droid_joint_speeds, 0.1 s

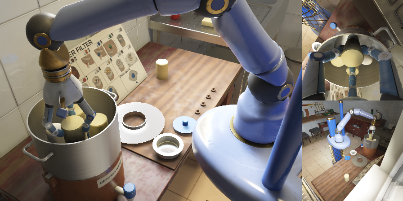R joints -69 33 -22 77 11 73 20, 366 421 309, 0 -3 -100, 89 45 -1, 52, tips 0 -35 146, 29 16 146, -29 16 146. Torso joints 585. Base. Camera -148 672 805, 54 -57 -62, -73 -68 -1

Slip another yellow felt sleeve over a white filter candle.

[0.01, 0.06, 0.03, 0.09, 0.02, -0.16, -0.01, 0.74, 0.000, 0.000, 0.000, 0.000, 0.000, 0.000, 0.000, 0.000, 0.000, 0.000, 0.000, 0.000, 0.00]
